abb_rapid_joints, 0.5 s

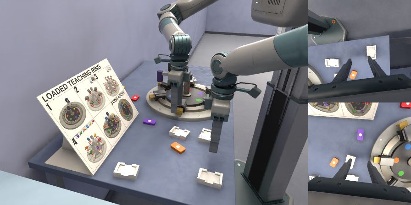R joints 63 8 -96 93 -118 82 -60, 490 67 107, -1 0 -100, -53 -85 1, 62. L joints 71 58 -111 119 -120 64 44, 433 320 107, 0 0 -100, 45 90 0, 63. Torso joints 931. Base. Camera 730 850 546, -16 -87 -46, -98 17 1
T_ROB_R: MoveAbsJ [62.6,7.8,-96.0,92.8,-117.7,82.5,-59.7], vmax, fine, tool0;
T_ROB_R: g_MoveTo 62.0;
T_ROB_L: MoveAbsJ [70.6,58.1,-111.3,119.3,-120.2,63.7,44.0], vmax, fine, tool0;
T_ROB_L: g_MoveTo 63.4;
Set_torso [931.3];
Set_base [0.0,0.0,0.0];

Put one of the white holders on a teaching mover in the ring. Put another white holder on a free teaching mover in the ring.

T_ROB_R: MoveAbsJ [57.7,-1.2,-96.8,79.5,-121.3,79.3,-53.4], vmax, fine, tool0;
T_ROB_R: g_MoveTo 69.7;
T_ROB_L: MoveAbsJ [68.4,58.9,-113.6,106.8,-117.8,54.7,29.4], vmax, fine, tool0;
